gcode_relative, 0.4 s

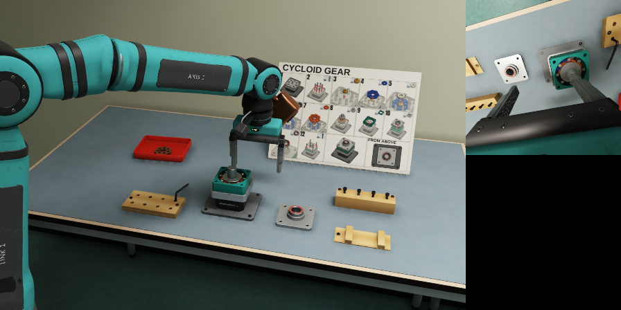R 529 -456 140, 0 0 -100, 11 99 0, 104. Camera -499 -557 749, 86 14 -49, 15 -99 -1

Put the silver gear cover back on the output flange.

G91 G1 X-15.2 Y-67.8 Z-14.0
